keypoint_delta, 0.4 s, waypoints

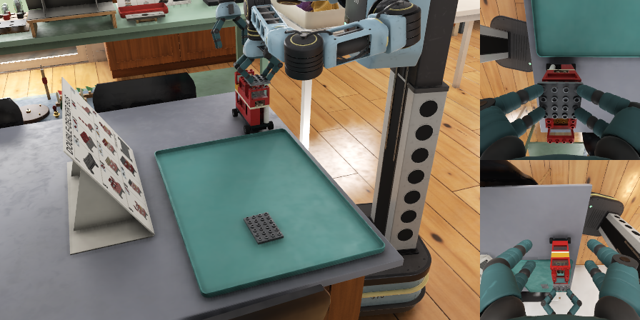R -44 540 1661, 10 94 -33, 96 0 30, 79, tips 19 -48 131, 19 48 131, -19 48 131, -19 -48 131. L 38 577 1404, 0 100 0, -95 0 -30, 41, tips 19 29 114, 19 -29 114, -19 -29 114, -19 29 113. Base. Camera 1510, -2 52 85, 100 3 0

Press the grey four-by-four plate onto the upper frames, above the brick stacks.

R500500500496500498504500501t500500500i500500500m500500500r500500500 L498507501514500504486500495t500495498i500508497m500508497r500491496 B500500500
